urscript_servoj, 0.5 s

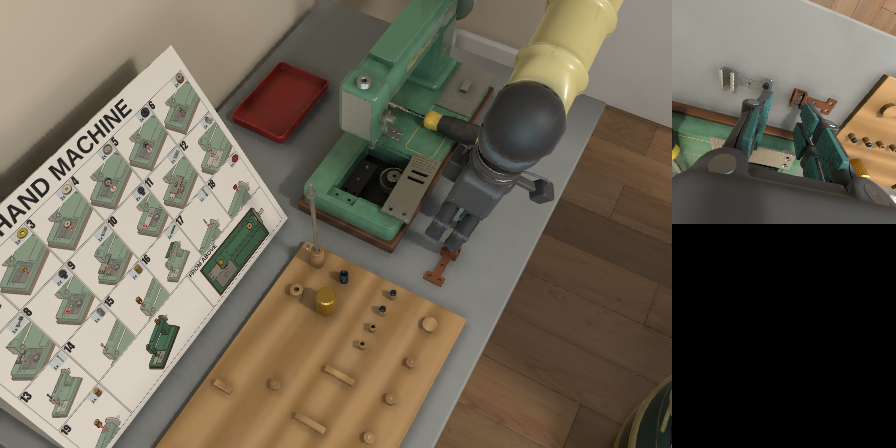R joints 98 25 79 104 82 81 -87, 741 33 51, 22 -5 -97, 23 97 0, 38. Torso joints 528. Base. Camera 728 605 840, 17 -54 -82, -96 -29 -1
servoj([1.7030, 0.4424, 1.3732, 1.8139, 1.4252, 1.4078, -1.5237])
rq_move(169)
set_torso([0.528])
set_base([0.000, 0.000, 0.0000])

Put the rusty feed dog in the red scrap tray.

servoj([1.7206, 0.4096, 1.3543, 1.8666, 1.3107, 1.4223, -1.4161])
set_torso([0.527])
set_base([0.000, 0.000, -0.0003])
